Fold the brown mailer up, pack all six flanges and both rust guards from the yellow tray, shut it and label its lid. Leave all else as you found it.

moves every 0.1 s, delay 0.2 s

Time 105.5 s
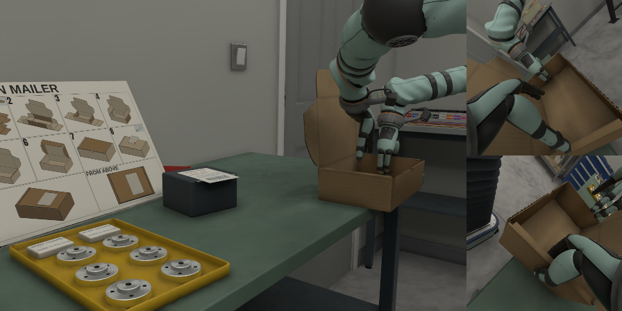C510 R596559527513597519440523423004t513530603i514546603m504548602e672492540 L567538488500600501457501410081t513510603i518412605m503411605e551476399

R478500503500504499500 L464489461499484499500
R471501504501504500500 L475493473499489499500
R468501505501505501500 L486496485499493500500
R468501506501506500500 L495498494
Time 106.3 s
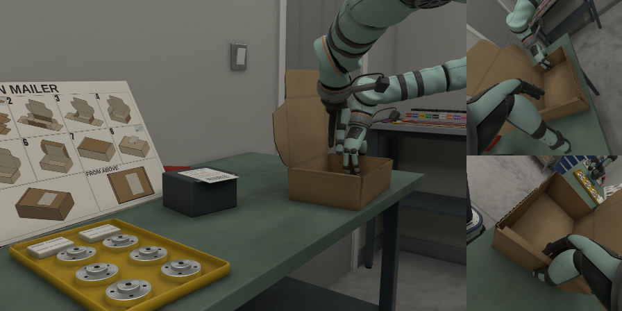C510 R575559530516597516432523430005t514529604i521544603m504549603e649492522 L548533467500600500485500401081t513510603i518412605m503411605e550468375

R501501501
hold
hold
R502499500500500500500t504529485i495486492
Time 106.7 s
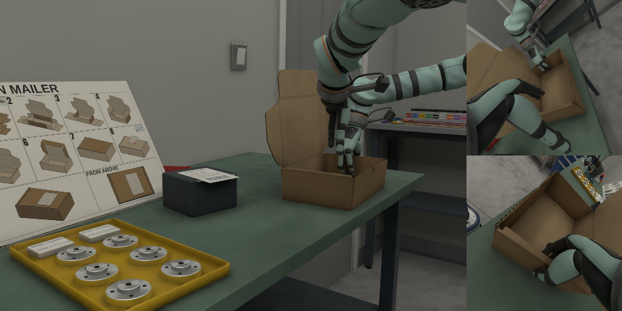C510 R573559530516597516432523431005t514529604i521544602m504549603e647491520 L548533467500600500485500401081t513510603i518412605m503411605e550468375

hold
R502499500
hold
hold
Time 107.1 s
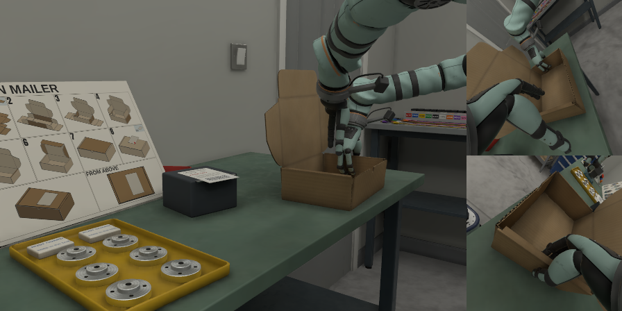C510 R573559530516597516432523431005t514529604i520544602m504549603e647491520 L548533467500600500485500401081t513510603i518412605m503411605e550468375

R502498499500500500500
hold
Ri496485492m501491496
hold
Rt503518493i497490495m500495497 L501499499t500491501i500505500m500505500
Rt501503499i500498499m499499500 L500500496500499500500
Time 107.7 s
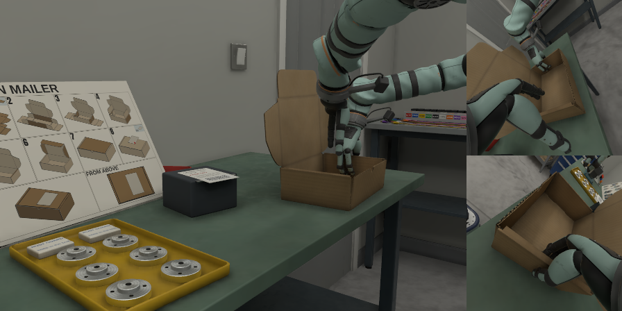C510 R573559530516597516432522430005t514530604i519545603m504549603e647491520 L548533467500600500484500401081t513510603i518412605m503411605e550468375

R503498500t500499500i501500500m499501500 L498500491500498500500t500492501i500504500m500506500
R504498500501500500500t500499500i501501500m499502500 L497499484500497500500i500500499m500506500
R505494500t500499500i501502500m500503500 L496498478500496500500i500498498m500506500
R505485499t500498499i501503500m500503500 L496498476500496500500i500497498m500504500
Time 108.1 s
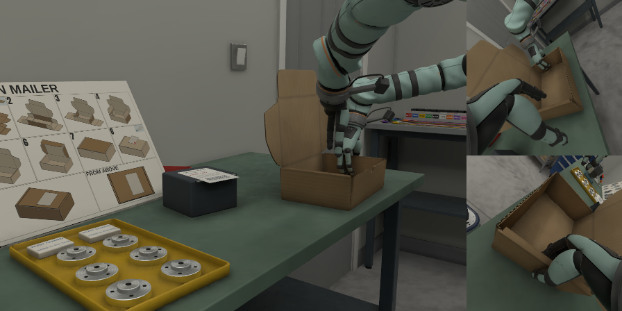C510 R573559530516597516432523431008t514527604i520546603m504550603e647491521 L547533463500600500487500401070t513501604i518421607m503417605e551467371

R506476497t500491500i501510501m500508501 L496498476500496500500t500494500i500496499m500501500
R510470496t500486500i500518502m500514502 L497498476500496501500t499500500i500492498
R517466497t499486501i499517502m500515502 L497498475499496500500i500497498
R529465503i498511501m500509501 L497497476499495500500t500502500
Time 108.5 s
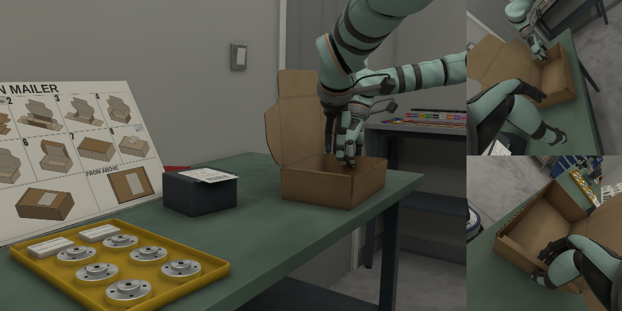C510 R575550529516597517432523431024t514520604i521556604m504558604e653488528 L545533453500600501494501400066t513498605i518419607m503421605e554464362

R539466510i498505500m500504500 L497497477500495500500i500502499
R547468516499501500500i498502500m500501500e545481530 L496497476500496500500t500498500i500501500m500501500
R551473521498503501500 L495498475499496500500t500500499i500502500
R553482525496505504500 L496498476499496500500t500501500i500502500
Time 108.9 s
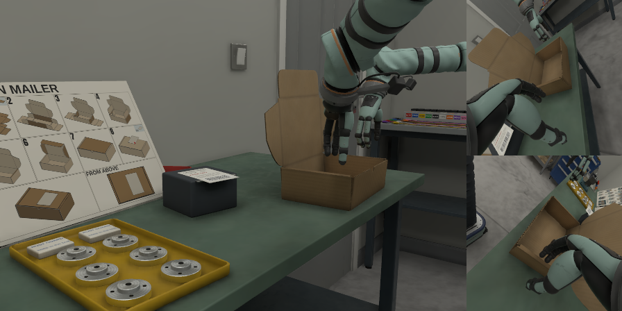C510 R590535533515597518431523431044t513511605i519567605m504567605e671481542 L542532442500600500501500400068t513500605i518419605m503420605e558460353

R554489528494508506500 L496498476500496500500t500501500i500502500
R554492531493509508500 L495498476500496500500
R553492532493510509500 L495498477500495500500
R554493532493510509500 L495498476499495500500
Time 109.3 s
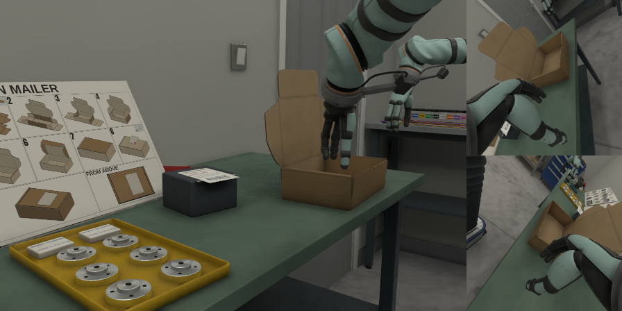C510 R610530543509599511424514437044t513511605i518567605m504567605e691478549 L540532432500600500506500400067t513501604i518421605m503421605e561458347

R554495532493510509500 L495498474499496500500
R555496532493511509500 L495499475500496500500
R555495532493510509500e548487487 L494499476500495500500
R553495532493510509500 L494498476500496500500
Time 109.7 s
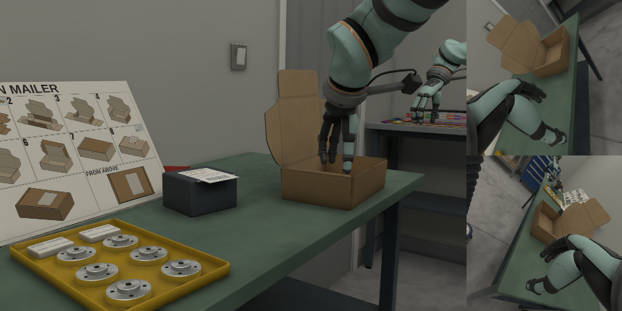C510 R632528557495600501414496449044t513511605i518567605m504567605e719477549 L538532421500600500513500401067t513500604i518421605m503421605e566454341

R546495529494509507500 L495498479500497500500
R532496519496506505500 L497498485499497500500
R518498510498503503500e511503494 L499498491
R508499504e505505497
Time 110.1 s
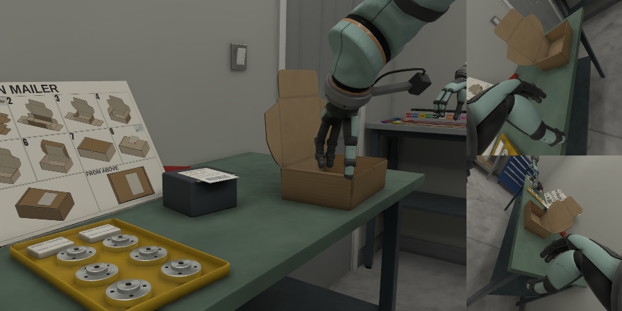C510 R654525570482598493409480463044t513511605i518567605m504567605e739471543 L536531412500600500520500402067t513500604i518421605m503421605e572450336

R502499500500501500500e502503499
L500499499
hold
hold
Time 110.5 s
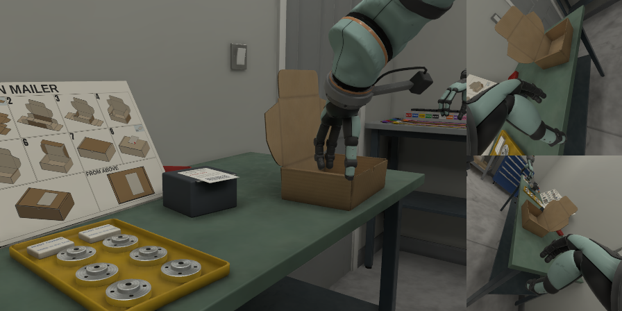C510 R656526571481598492409479464044t513511605i518567605m504567605e740472542 L535532411500600499520499402067t513500604i518421605m503421605e572449336

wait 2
R502499499 L501499499
R503498498 L501499498
R502498498
hold
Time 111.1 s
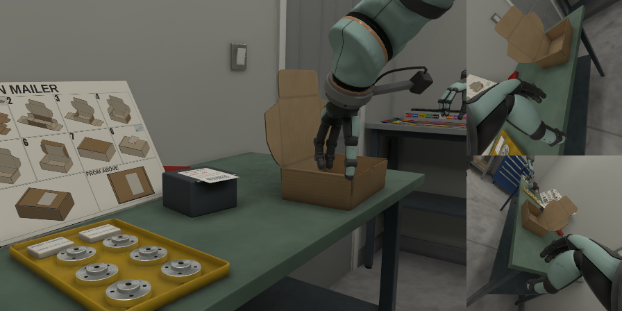C510 R656525571481598492409479465044t513511605i518567605m504567605e741472541 L535531411500600499520499402067t513500604i518421605m503421605e572449336

hold
hold
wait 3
Le500505498
hold
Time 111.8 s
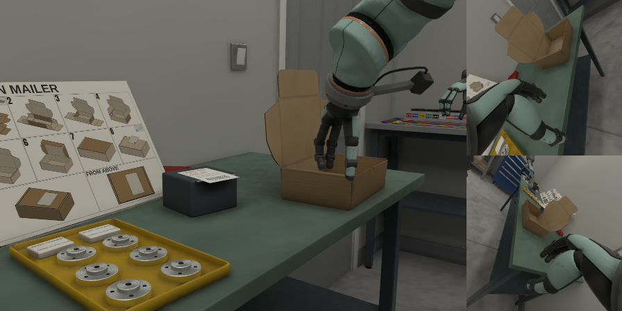C510 R656525571481598492409479465044t513511605i518567605m504567605e741472541 L535531410500600499520499402067t513500604i518421605m503421605e572449336

Le502508495
L501498500
Le502510495
Le503515492
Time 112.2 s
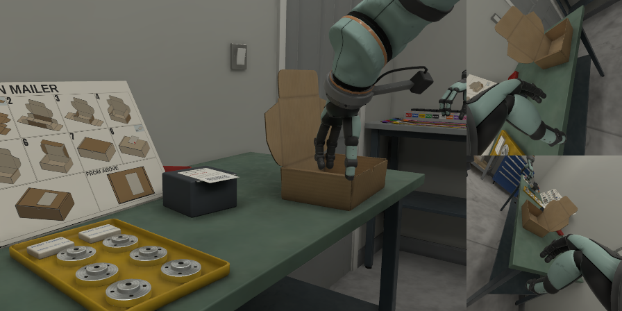C510 R656525570481598492409479465044t513511605i518567605m504567605e741472541 L536532410500600499520499402067t513500604i518421605m503421605e573452334

Le504520490
Le504527490
Le506537488
Le508548489
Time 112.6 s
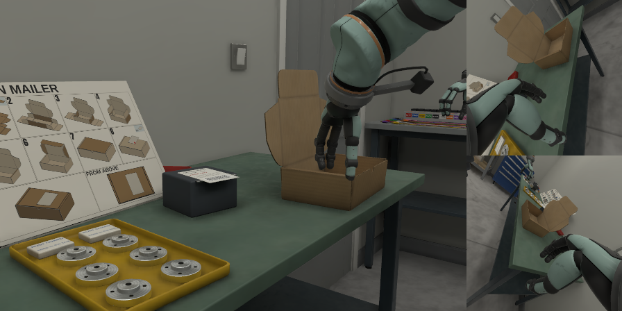C510 R656525571481598492409479465044t513511605i518567605m504567605e741472541 L536531411500600499520499402067t513500604i518421605m503421605e574460331

Le510553491
Le510556498
Le510558505
Le511556510
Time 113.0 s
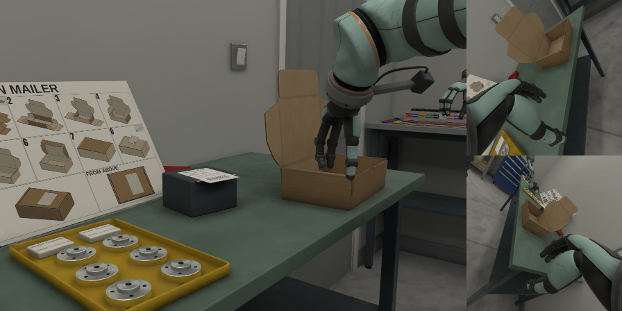C510 R656525570481598492409479465044t513511605i518567605m504567605e741472541 L536532410500600499520499402067t513500604i518421605m503421605e577476327

Le510555518
Le510550522
Le506531517
hold
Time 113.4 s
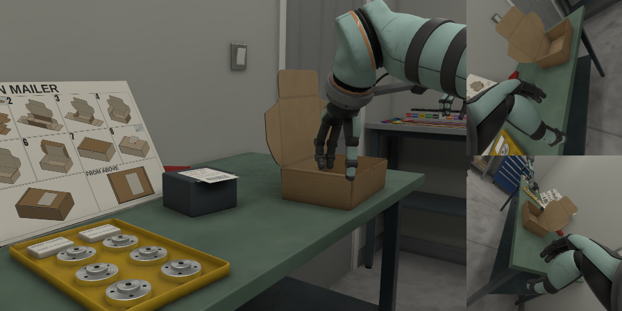C510 R656525570481598492409479465044t513511605i518567605m504567605e741472541 L535531410500600500520500402067t513500604i518421605m503421605e582501332

hold
hold
hold
Re501511499
Re502525497
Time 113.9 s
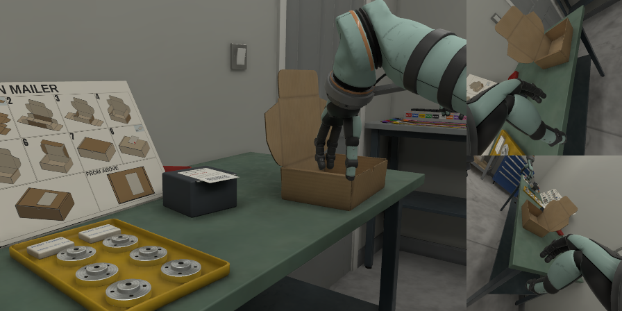C510 R656525570481598492409479465044t513511605i518567605m504567605e741472541 L536531410500600499520499402067t513500604i518421605m503421605e584509336

R501499499e500534496
R501499499500500500500e499536494
R501499499e495538494
Re490540493
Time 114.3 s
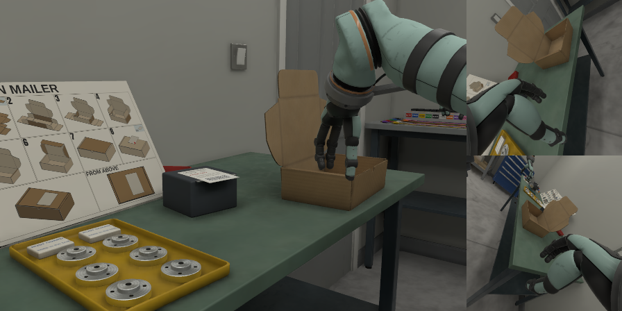C510 R656525570481598492409479464044t513511605i518567605m504567605e741481540 L535531410500600499520499402067t513500604i518421605m503421605e584509336

Re486540492
Re483537492
Re487523495
hold
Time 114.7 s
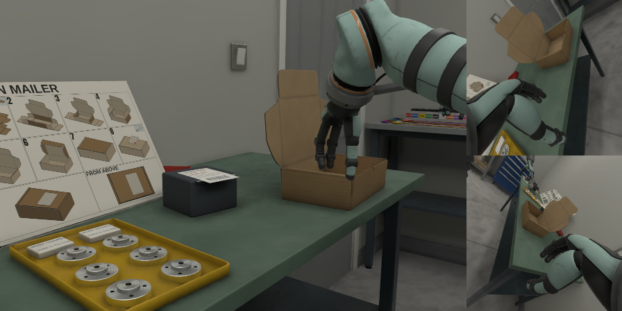C510 R656525570480598492409479464044t513511605i518568605m504567605e738498537 L536531410500600499520499402067t513500604i518421605m503421605e584509336

hold
hold
R501498500 B501502500
B505509498
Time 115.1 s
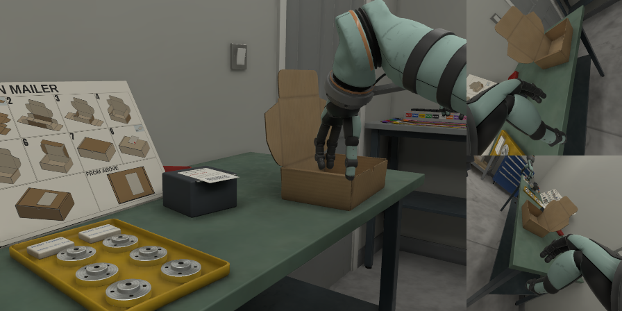C510 R656525570481598492409479464044t513511605i518568605m504567605e735504535 L536531410500600499520499402067t513500604i518421605m503421605e584509336

B511520496
B517531494
B522541493
R494498497 B526548492
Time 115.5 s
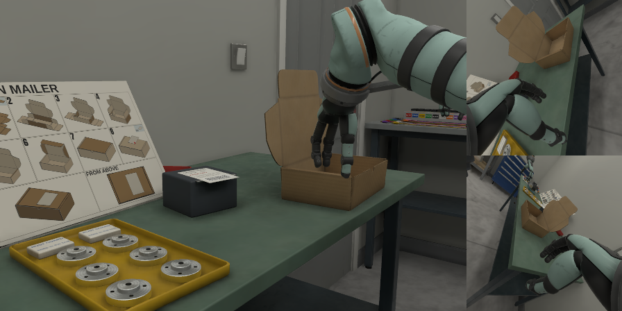C510 R653526569480598492409478465044t513511605i518568605m504567605e727503532 L531530410499600499519499402067t513500604i518421605m503421605e574509334

B529552491
B530554490
B529554489
B528551490
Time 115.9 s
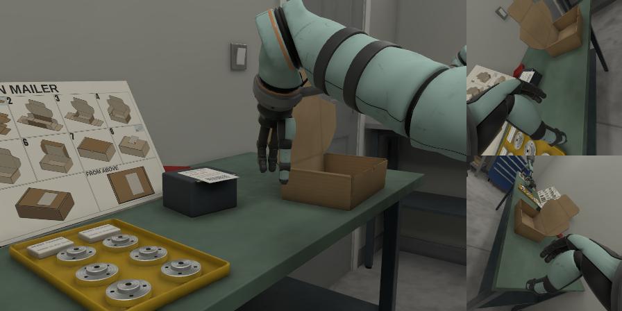C510 R631525560481598493408479467044t513511605i518568605m504567605e706503522 L505532404500600499516499401067t513500604i518421605m503421605e547509328

B525546492
B521539493
L503497500 B516529494
B511518496
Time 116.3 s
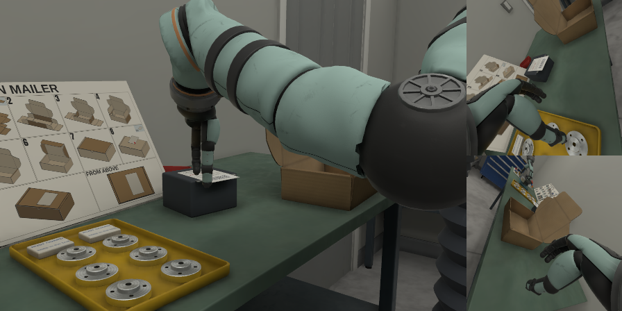C510 R612525553481598493407480470044t513511605i518568605m504567605e687503513 L481532401501600499514499401067t513500604i518421605m503421605e523509323

L505496501500500501500 B504508499
hold
L505496500
hold
